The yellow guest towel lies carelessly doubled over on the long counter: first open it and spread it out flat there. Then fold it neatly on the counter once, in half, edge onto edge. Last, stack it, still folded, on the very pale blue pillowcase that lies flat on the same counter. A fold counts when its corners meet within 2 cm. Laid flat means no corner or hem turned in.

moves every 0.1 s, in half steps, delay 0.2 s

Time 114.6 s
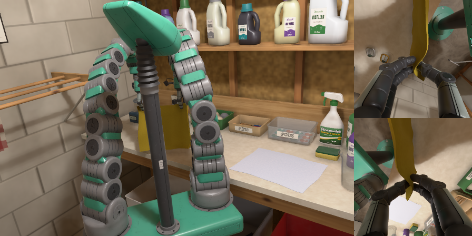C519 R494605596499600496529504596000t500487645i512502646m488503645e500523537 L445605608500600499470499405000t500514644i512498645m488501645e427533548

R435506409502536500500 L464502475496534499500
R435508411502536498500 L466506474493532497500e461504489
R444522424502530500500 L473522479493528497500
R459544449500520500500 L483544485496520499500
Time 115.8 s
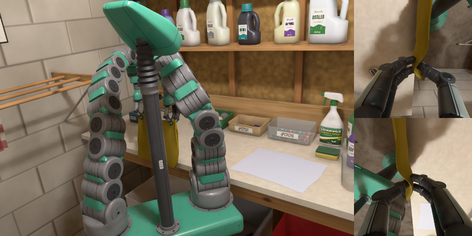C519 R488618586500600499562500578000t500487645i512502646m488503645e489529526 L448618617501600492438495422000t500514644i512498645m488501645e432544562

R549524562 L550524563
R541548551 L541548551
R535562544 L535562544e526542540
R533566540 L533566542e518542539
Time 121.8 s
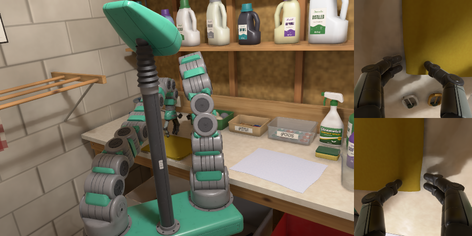C519 R516664622493599491562511578044t500469646i512530646m488530647e514551583 L477664653494600493438491422045t500532646i512470647m488470646e461595599

Lt500499499
L500502500
hold
Rt500501500
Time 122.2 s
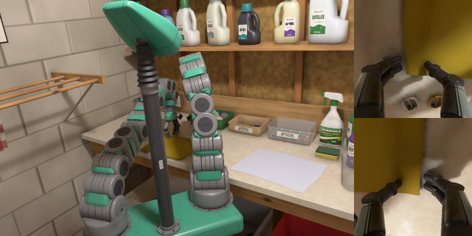C519 R516665622493599491562511578044t500469646i512530646m488530647e514551583 L477664653494600493438491422045t500532645i512470647m488470646e461595599

Rt500505500i500495500m500495500 L500502498t500495500i500505500m500505500
R498502498 L497502496t500496500
R497500495t500505500m500495500 L497500495t500496500i500505500
R497500495500500500500t500503500i500499500m500499500 L497500495t500496500i500504500m500504500
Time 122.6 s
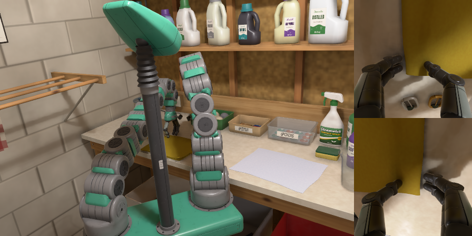C519 R516665622493599491562511578039t500471646i512527646m488527647e514551583 L476664653494600493438491422040t500530645i512473647m488473646e461594598

R497500495505500497500t500514496i500490497m500490497 L498500498504500497500t500496500
R495498495512500489500t500525490i500481494m500481494 L495500497509500492500t500488497i500510498m500509498
R495496495517500484500t500528488i500478493m500478493 L495496497516500487500t500476491i500519494m500518494
R497496495523500483500t500517493i500485496m500486496 L495496497521498483500t500472488i500522492m500521492
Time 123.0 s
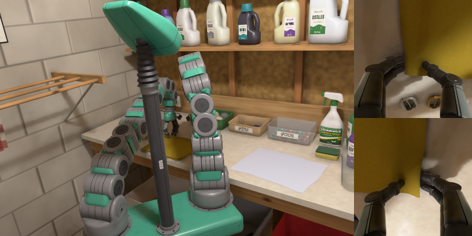C519 R515664621496600495562506578018t500483643i512518644m488518644e510550580 L476664652497600496438495422031t500526645i512477646m488477646e459588596

R497492495525500481500t500504500i500494500m500495500 L497492495525500481500t500483494i500515495m500513496
R495494497524500479500t500500502i500498501m500499501 L497492495526500478500t500513507i500490504m500490505
R495494497523500481500t500498503i500500501m500500501 L497492495523500481500t500521509i500483506m500483506
R497494496514500489500t500496503i500501501m500501501 L499494496514500489500t500519507i500484505
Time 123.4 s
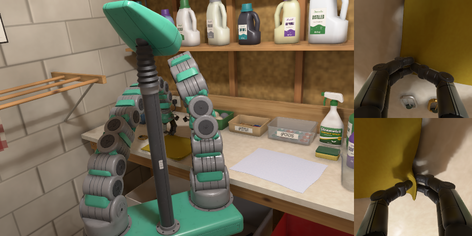C519 R515663620510599513561483577004t500491641i512512644m488511644e498549568 L475663652510599513439517422000t500505638i512493642m488493642e450573585

Rm500501501 Lt500511503
Rt500497502i500501501 L500500500t500508502
R500502500t500498501m500501501
R500500500t500498501 L500500500t500507501
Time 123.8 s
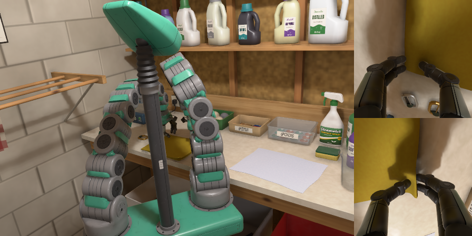C519 R515663620515597519560476576009t500487644i512513645m488513645e493549564 L475662651515597519440525424027t500521645i512478647m488478646e447570582

hold
Lt500506501
hold
hold
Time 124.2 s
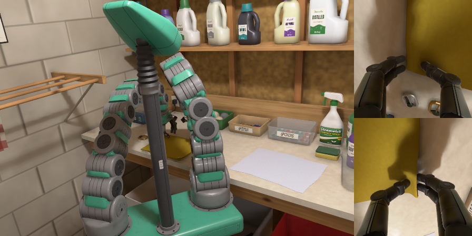C519 R515663620515597519560476576010t500486644i512514646m488513646e493549564 L475662651515597519440525424030t500525645i512477647m488477646e447570582

Lt500504502
hold
Ri500500501
Rt500498501
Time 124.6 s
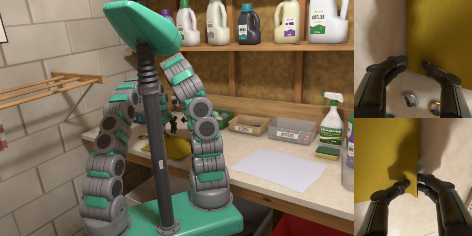C519 R515663620515597519560476576010t500486644i512514646m488513646e493549564 L475662651515597519440525424031t500525646i512477647m488477646e447570582

Lt500503501
Rt500499501
Le507502496
Le509504496
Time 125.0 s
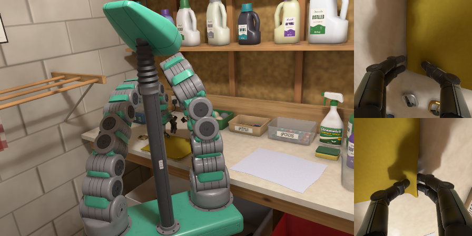C519 R515663620515597519560476576011t500485645i512514647m488514646e493549564 L475662651515597519440525424031t500525646i512477647m488477646e447570582

Le509506496
Le511508494
Lt500503500e511512492
Le511514492
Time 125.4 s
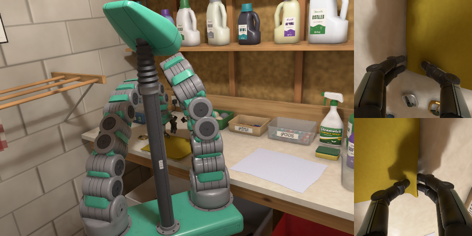C519 R515663620515597519560476576011t500485645i512514647m488514646e493549564 L475662651515597519440525424031t500525646i512477647m488477646e447570582

Lt500502500e510518490
Le508522488
Le508526488
Lt500502501e505532487
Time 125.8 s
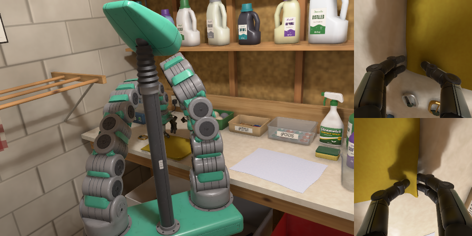C519 R515663620515597519560476576011t500485645i512514647m488514646e493549564 L475662651515597519440525424030t500525645i512477647m488477646e447570582

Le503536485
Le499542484
Le495548485
Lt500500501e489558486
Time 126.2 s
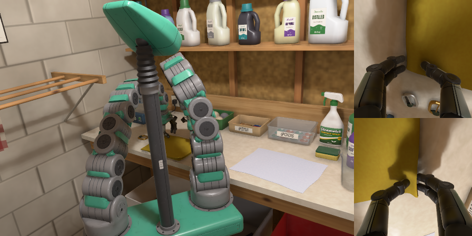C519 R515663620515597519560476576011t500485645i512514647m488514646e493549564 L477660652516597520440526425031t500526646i512477647m488477646e447570582

Lt500498500e484560489
Lt500498499e478556492
Le471542498
L498502502e462546502
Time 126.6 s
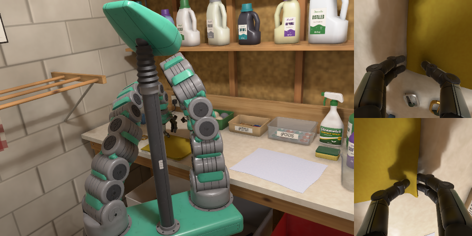C519 R514663620515597519560476576011t500485645i512514647m488514646e493549564 L475662651516597519440525424029t500523646i512477647m488477646e447576580

R500500500 L500502500498500502500t500504500i500497500m500497500e453556508
L502504502493500506500t500508500i500495500m500495500e449568529
L505504505484500511500t500508501e451582553
L507504507485500517500t500509501e459576559
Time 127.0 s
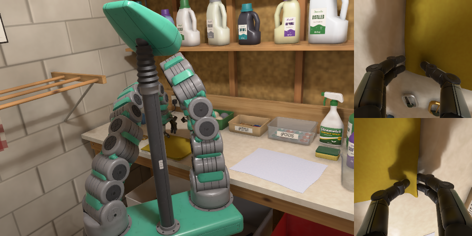C519 R515662620515597519560476576011t500485645i512514647m488514646e493549564 L475663651515598516440522423032t500524645i512475647m488475646e448577582

L508512500486500521500t500506501e449600559
L520542476476504523500t500501500e458634566
L534588444464508524500t500498500e474672573
L546608423457512521500t500497500
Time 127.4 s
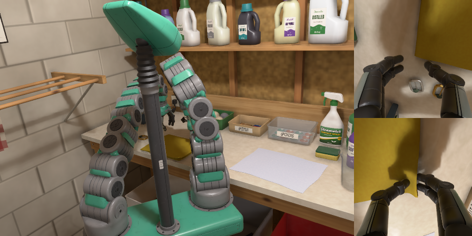C519 R515662620515597519560476576011t500485645i512514647m488513646e493549564 L471651663508598518443519420043t500533646i512472647m488472646e449575590

L550606414456514515500t500497500
L543586420459512510500e513634542
L529554439469508508500e531574524
L507518482485502505500e543520512
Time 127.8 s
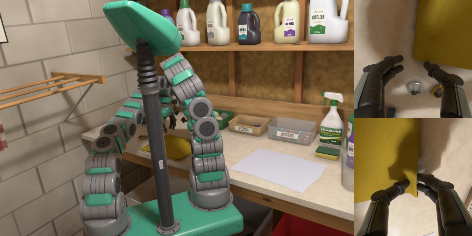C519 R515662620515597519560476576011t500485645i512514647m488513646e493549564 L476663656497600500439498421040t500529646i512472647m488472646e451596599

L502502502493500504500e546500503
L501506496495500503500e544500493
L500508492t500502500e531500492
L499508494498500502500
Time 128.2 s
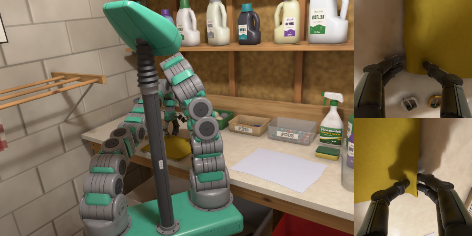C519 R514662620515597519560476576011t500485645i512514647m488513646e493549564 L476665653494599492439490422039t500528645i512472646m488472646e460598600

hold
Lt500502501m500500501
Lt500502501
Rt500501500i500499500 Lt500501501
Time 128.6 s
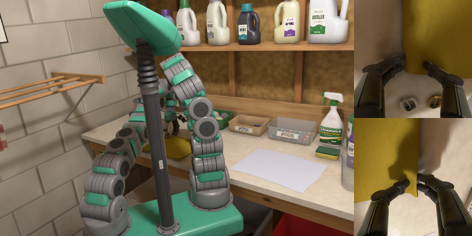C519 R515662620515597519560476576011t500485645i512514647m488513646e493549564 L476665653493599491439489422040t500529645i512472646m488472646e462597599

Rt500509496i500493497m500493498 Lt500496500i500504500m500504500
Rt500519491i500484493m500485494 L500506498t500495500m500505500
Rt500528483i500477488m500477489 L497506496500500500500t500495500i500504500
Ri500478489m500479490 L495502495504500497500t500495500i500504500m500504500
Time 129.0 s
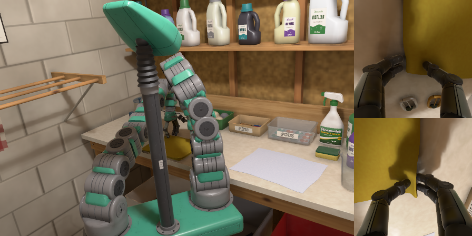C519 R515662620515597519560476576003t500490643i512511645m488509645e493549564 L476665652493599491439489422036t500527646i512474646m488474646e462597599

Rt500525485 L495500497507500494500t500495500i500504500m500504500
L495500495512500489500t500495500i500504500m500504500
L495496495516500487500t500495500i500504500m500504500
L494498493520500486500t500501500i500504500m500504500e471440455
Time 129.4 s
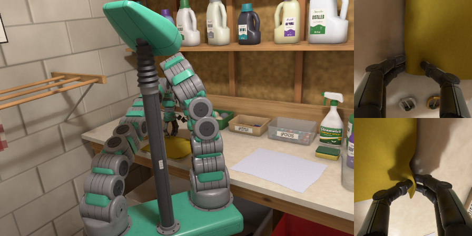C519 R515662620515597519560476576000t500491643i512508644m488508644e493549564 L475664652497600497438496421027t500522645i512478646m488478646e458586595

L493496493523500483500i500504500m500505500e461444449
L494496491524502479500i500504500m500504500e447448448
L494498491526500478500i500504500m500504500
L496498491525500481500i500504500m500505500
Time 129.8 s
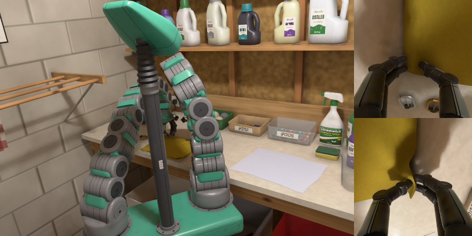C519 R514662620515597519560476576000t500491643i512508644m488508644e493549564 L474664651510599512439516422020t500520644i512482646m488483646e450574585

L496498493514500489500i500504500
Li500504500m500505500
Li500504500m500505500
L498502500i500504500m500505500
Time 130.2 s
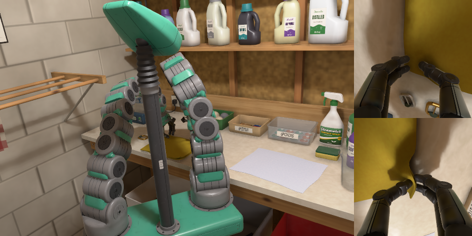C519 R515662620515597519560476576000t500491643i512508644m488508644e494549564 L474663649518595523441530425015t500519644i512487646m488488646e442569579

Li500504500m500505500
Li500504500m500505500
Li500504500m500505500
Li500505500m500505500
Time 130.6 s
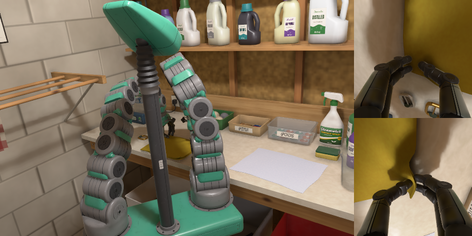C519 R515662620515597519560476576000t500491643i512508644m488508644e493549564 L474663649519595523441530425010t500519644i512491646m488493647e442569579

Li500505500m500505500
Li500505500m500504500
Li500505500
Lt500497500i500504498m500505498
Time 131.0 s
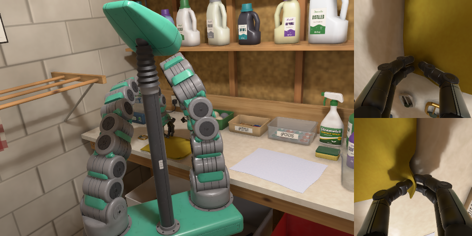C519 R515662620515597519560476576000t500491643i512508644m488508644e493549564 L474663649519595523441530425005t500519644i512496647m488499647e442569579

L498498502496500503500t500498500i500500498m500500498
L498494500495500505500t500505501i500487500m500487500
L498494502493500507500t500512502i500476502m500478501
L501494504489500508500t500513502i500475502m500473502
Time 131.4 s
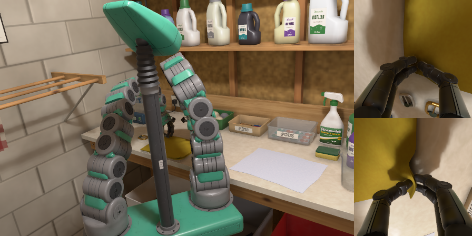C519 R515662620515597519560476576000t500491643i512508644m488508644e493549564 L474662649517596521441527424002t500517644i512497645m488499645e443570579

L504496507487500509500t500512501i500481501m500479501
L506502507488500511500
L506500507486500513500t500503500
L506500507486500513500
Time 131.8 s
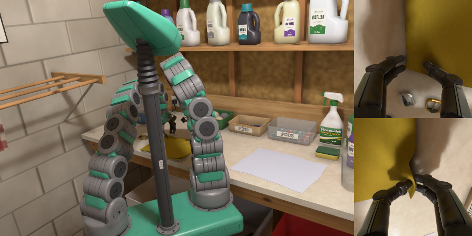C519 R515662620515597519560476576000t500491643i512508644m488508644e493549564 L474662650511599513439517422041t500531645i512473647m488473647e449573584

L506502509486500511500t500499500
L506500507486500511500
L504502507486500513500t500499500
L506502507486500513500
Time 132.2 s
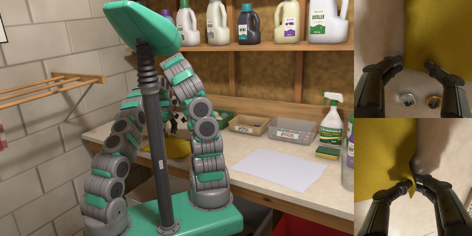C519 R515662620515597519560476576000t500491643i512508644m488508644e493549564 L475662651502600501438502421044t500531645i512471647m488471647e457581590

L505508503488500511500e523560534
L502512500489500508500e512550528
L500512500493500506500e504538520
L502514500e500522512
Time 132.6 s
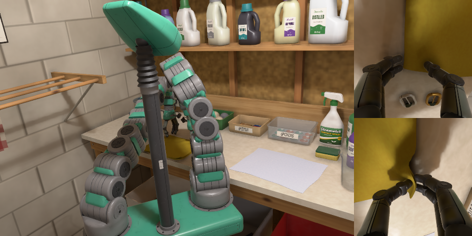C519 R515662620515597519560476576000t500491643i512508644m488507644e493549564 L475662652494600493438490422043t500531645i512471647m488471647e462593597

L498512500e495510507
L500508500e496502503
L500508500
Li500499500m500499500
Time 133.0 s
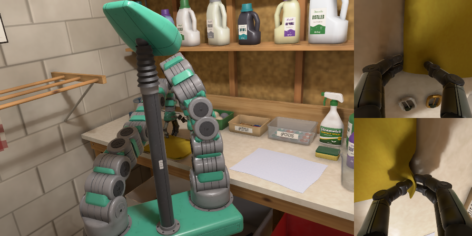C519 R515662620515597519560476576000t500491643i512508644m488507644e493549564 L476665652493599491438489422043t500531645i512471647m488471647e462596598

hold
hold
L498506498t500496500i500503500m500503500
L495504497t500495500i500505500m500505500
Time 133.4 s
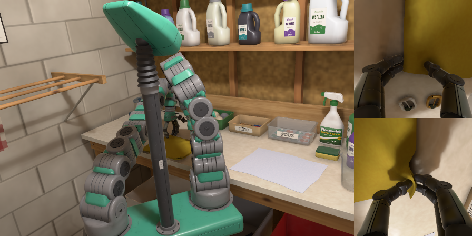C519 R515662620515597519560476576000t500491643i512508644m488507644e493549564 L476665652493599491438489422043t500531645i512471646m488471646e462595598

L495502497504500497500t500495500
L495500497511500492500t500495500i500505500m500505500e488448470
L495498495516498489500t500495500i500505500m500505500e480438459
L494498493520500486500t500495500m500505500e464434454
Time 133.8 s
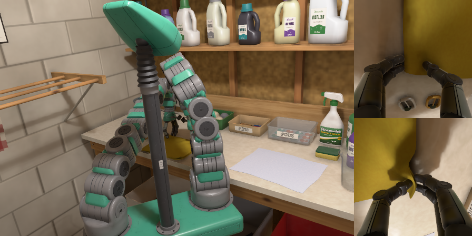C519 R515662620515597519560476576000t500491643i512508644m488507644e493549564 L475664651496600495438493422035t500527646i512475647m488475646e461589595

L494496493523500483500t500495500i500505500m500505500e452438453
L494498493524500479500t500495500i500505500m500505500e439446449
L494500491528500476500t500496500i500505500m500505500e427454451
L494498491528500478500t500496500i500505500m500505500
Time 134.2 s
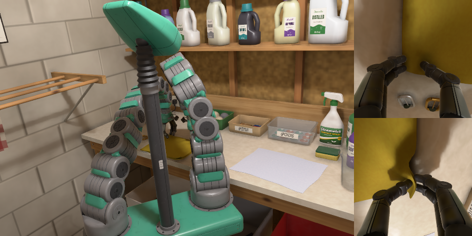C519 R515662620515597519560476576000t500491643i512508644m488507644e494549564 L474664650508599511439513422024t500521645i512480647m488481647e451576585

L496498491526502478500t500497501i500505500m500505500
L497502495519500484500t500497501i500505500m500505500
L498500498t500498501i500505500m500505500
L496502501498500500500t500497501i500505500m500505500
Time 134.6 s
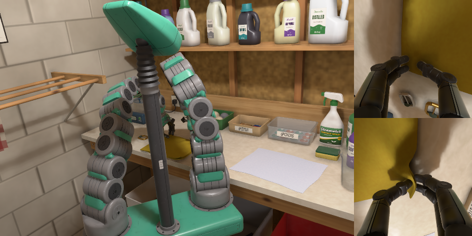C519 R515662620515597519560476576000t500491643i512508644m488507644e494549564 L473663649522593529442536427013t500515645i512486647m488486647e437569576

L498502502493500506500t500496501i500505500m500505500
L501502504493500506500t500496501i500505500m500505500
Lt500495500i500505500m500505500
Lt500495500i500505500m500505500
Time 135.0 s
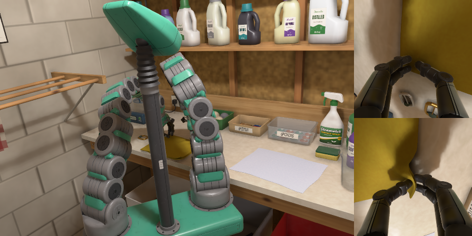C519 R515662620515597519560476576000t500491643i512508644m488507644e493549564 L473663649520595525441533426002t500511646i512491647m488492647e439570577

Lt500495500i500505500m500505500
Lt500495500i500505500m500505500
Lt500495500i500505500m500505500
Lt500494497i500506497m500506497
